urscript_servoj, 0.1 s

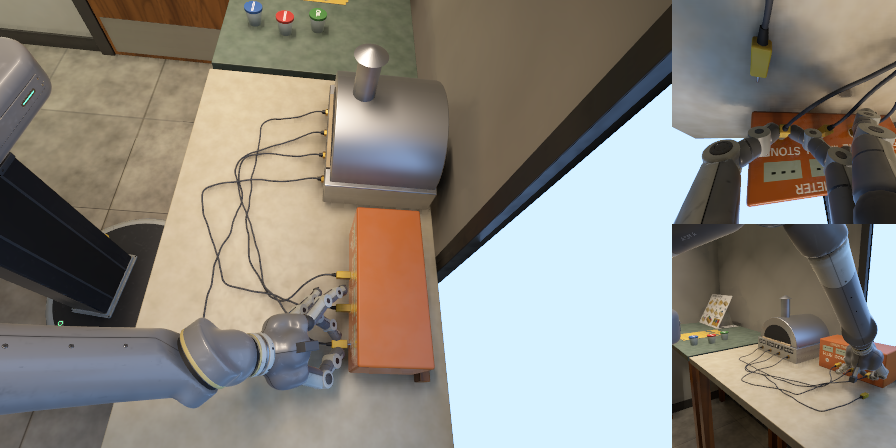R joints 60 71 45 94 -11 6 -145, 741 -182 53, 63 28 -72, -29 95 11, 9, tips 0 -17 175, 30 102 174, 0 15 178, -30 95 177. Torso joints 905. Camera 699 -285 738, 1 46 -89, 99 15 9
servoj([1.0418, 1.2309, 0.7837, 1.6412, -0.1931, 0.1117, -2.5275])
rq_move(241)
set_thumb([0.000, -0.017, 0.175])
set_index([0.030, 0.102, 0.174])
set_middle([0.000, 0.015, 0.178])
set_ring([-0.030, 0.095, 0.177])
set_torso([0.905])

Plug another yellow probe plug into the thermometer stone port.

servoj([1.0382, 1.2344, 0.7846, 1.6355, -0.1940, 0.1125, -2.5280])
rq_move(255)
set_thumb([0.000, 0.003, 0.166])
set_index([0.030, 0.108, 0.170])
set_middle([0.000, -0.018, 0.161])
set_ring([-0.030, 0.094, 0.177])
